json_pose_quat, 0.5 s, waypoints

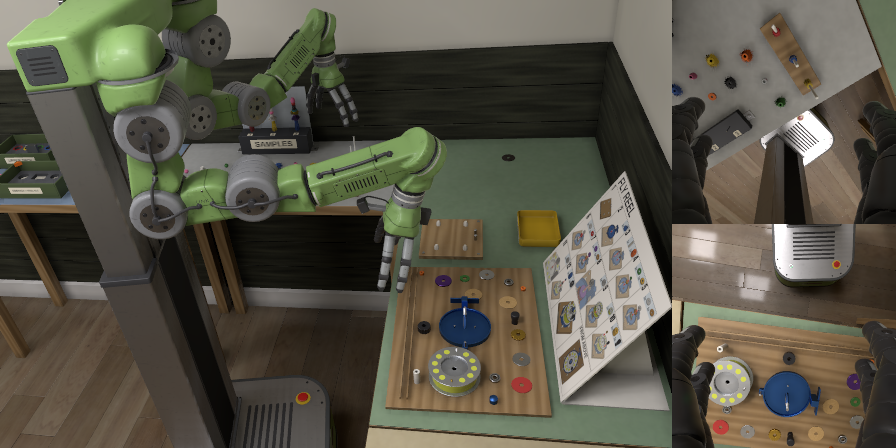R 445 -174 223, -29 1 -96, 0 100 1, 126, tips 18 -74 147, 18 74 147, -18 74 147, -18 -74 147. L 326 481 244, 1 0 -100, 70 -71 0, 126, tips 18 74 147, 18 -74 147, -18 -74 147, -18 74 147. Base. Camera 437 -1177 1041, -7 81 -58, 99 0 -12
{"right": {"position": [0.445, -0.174, 0.223], "rotation": [0.145, 0.000, -0.989, -0.003], "gripper": 0.126, "thumb": [0.018, -0.074, 0.147], "index": [0.018, 0.074, 0.147], "middle": [-0.018, 0.074, 0.147], "ring": [-0.018, -0.074, 0.147]}, "left": {"position": [0.326, 0.481, 0.244], "rotation": [0.001, 0.925, 0.380, 0.005], "gripper": 0.126, "thumb": [0.018, 0.074, 0.147], "index": [0.018, -0.074, 0.147], "middle": [-0.018, -0.074, 0.147], "ring": [-0.018, 0.074, 0.147]}, "base": [0.000, 0.000, 0.000]}

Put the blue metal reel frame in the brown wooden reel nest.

{"right": {"position": [0.453, -0.169, 0.220], "rotation": [0.149, 0.000, -0.989, -0.001]}, "left": {"position": [0.335, 0.486, 0.239], "rotation": [0.001, 0.925, 0.380, 0.000]}, "base": [0.108, 0.065, -0.147]}
